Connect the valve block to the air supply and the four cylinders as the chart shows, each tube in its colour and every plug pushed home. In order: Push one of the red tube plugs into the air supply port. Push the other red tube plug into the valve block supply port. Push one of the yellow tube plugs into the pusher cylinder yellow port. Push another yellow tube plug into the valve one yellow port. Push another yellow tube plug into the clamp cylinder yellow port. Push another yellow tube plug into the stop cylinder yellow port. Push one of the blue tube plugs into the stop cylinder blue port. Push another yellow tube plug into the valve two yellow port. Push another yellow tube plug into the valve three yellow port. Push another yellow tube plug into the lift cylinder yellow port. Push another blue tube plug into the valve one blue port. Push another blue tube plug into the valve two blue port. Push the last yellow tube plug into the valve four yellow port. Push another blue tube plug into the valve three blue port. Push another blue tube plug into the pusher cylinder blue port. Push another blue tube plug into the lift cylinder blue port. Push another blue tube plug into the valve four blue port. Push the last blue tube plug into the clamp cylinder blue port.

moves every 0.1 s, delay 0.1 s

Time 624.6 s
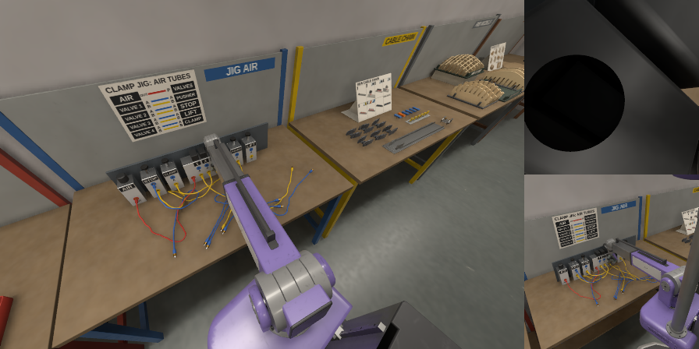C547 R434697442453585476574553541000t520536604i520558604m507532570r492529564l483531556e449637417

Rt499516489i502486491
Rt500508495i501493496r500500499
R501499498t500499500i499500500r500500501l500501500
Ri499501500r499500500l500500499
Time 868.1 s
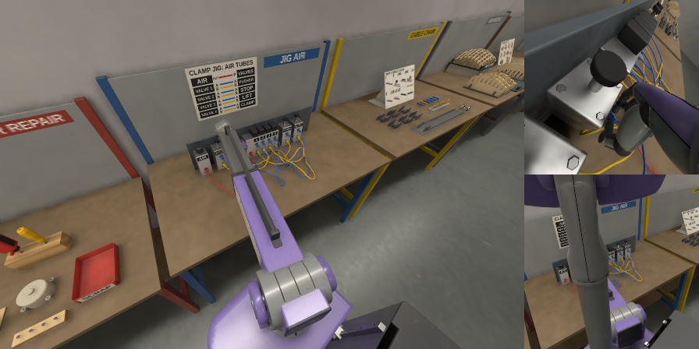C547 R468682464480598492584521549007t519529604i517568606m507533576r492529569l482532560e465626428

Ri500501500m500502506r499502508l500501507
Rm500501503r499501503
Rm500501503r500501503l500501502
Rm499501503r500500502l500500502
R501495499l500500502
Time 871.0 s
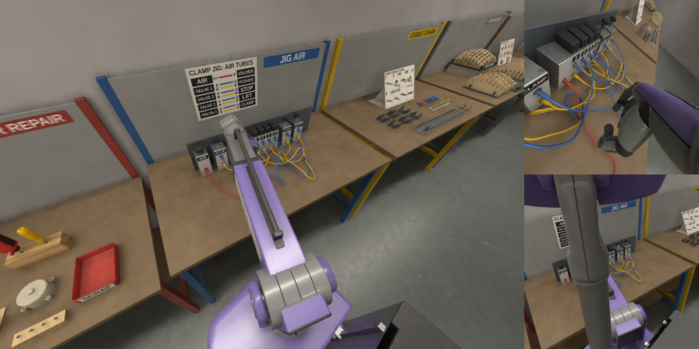C547 R486654434484599499586514550011t517526604i517569606m507536587r491531578l482532570e480604393

done
